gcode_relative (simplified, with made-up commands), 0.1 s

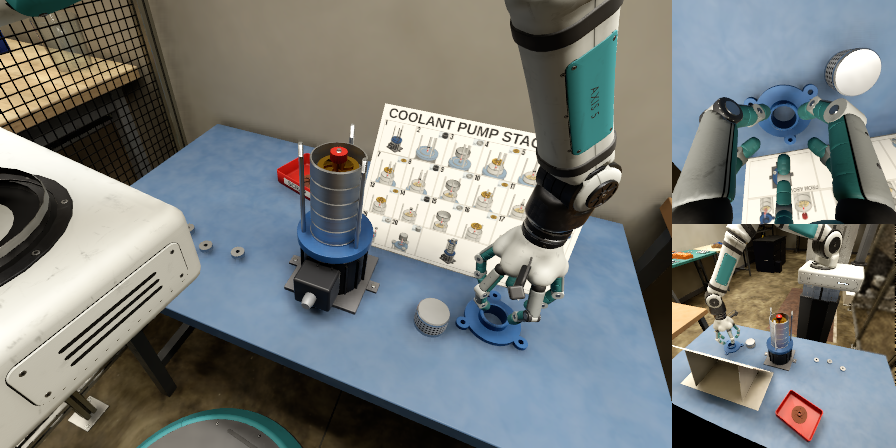R 506 -399 82, 0 0 -100, 87 49 0, 63, tips 0 -39 147, 38 -12 147, 23 32 147, -24 32 147, -38 -12 147. Base. Camera 34 -304 584, 66 33 -68, 48 -88 3

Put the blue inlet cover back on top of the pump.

G91 G1 X0.6 Y0.1 Z-2.0 A0.0 B0.0 C0.0 S63.5
